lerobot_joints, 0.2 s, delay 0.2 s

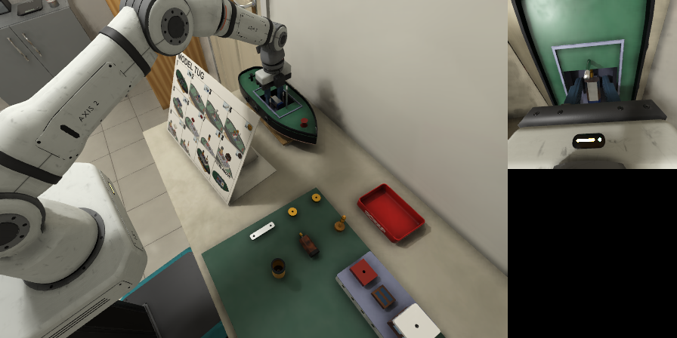R joints -14 70 55 0 55 110, 750 179 73, 0 1 -100, 99 -11 0, 37. Torso joints 604. Base. Camera 307 -386 675, 28 50 -82, 79 -60 -10
{"j1.pos": -14.4, "j2.pos": 69.7, "j3.pos": 55.3, "j4.pos": 0.5, "j5.pos": 55.2, "j6.pos": 110.5, "grip.pos": 34, "t1.pos": 604.1, "forward.pos": 0.0, "left.pos": 0.0, "turn_left.pos": 0.0}

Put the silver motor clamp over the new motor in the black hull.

{"j1.pos": -14.3, "j2.pos": 65.5, "j3.pos": 57.1, "j4.pos": 0.5, "j5.pos": 57.5, "j6.pos": 110.4, "grip.pos": 34, "t1.pos": 604.1, "forward.pos": 0.1, "left.pos": 0.0, "turn_left.pos": 0.0}
